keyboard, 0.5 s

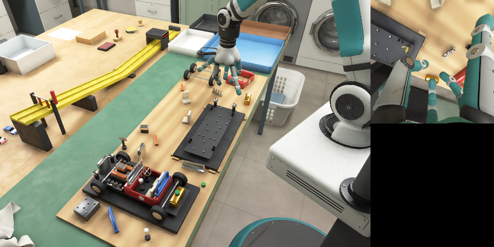R 154 608 981, 1 100 0, 77 -1 63, 36, tips 0 -26 146, 110 -35 132, 15 21 147, -15 21 146, -110 -35 132. Base. Camera 730, 0 65 76, 100 0 0

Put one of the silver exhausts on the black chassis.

> a14 f38 w50 q8
